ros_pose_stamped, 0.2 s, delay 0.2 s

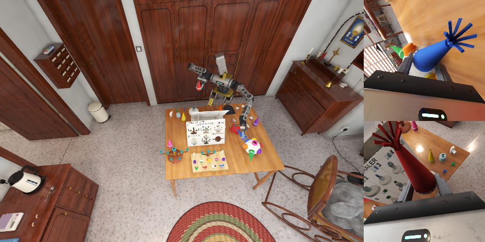R 463 -125 353, 71 0 -71, 0 -100 0, 52. L 662 575 104, 64 46 -61, -72 9 -68, 53. Base. Camera 1775 597 1517, -51 -39 -77, -57 82 -4
right_pose: {position: {x: 0.4635, y: -0.1253, z: 0.3533}, orientation: {x: -0.923, y: 0.000, z: -0.384, w: 0.001}}
right_gripper: {position: 0.0519}
left_pose: {position: {x: 0.6625, y: 0.5750, z: 0.1036}, orientation: {x: -0.667, y: 0.602, z: -0.092, w: 0.429}}
left_gripper: {position: 0.0526}
base: {forward: 0.0000, left: 0.0000, turn_left: 0.000}

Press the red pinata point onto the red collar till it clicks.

right_pose: {position: {x: 0.4634, y: -0.1253, z: 0.3533}, orientation: {x: -0.923, y: 0.000, z: -0.384, w: 0.001}}
right_gripper: {position: 0.0421}
left_pose: {position: {x: 0.6640, y: 0.5803, z: 0.1010}, orientation: {x: -0.667, y: 0.602, z: -0.092, w: 0.429}}
left_gripper: {position: 0.0422}
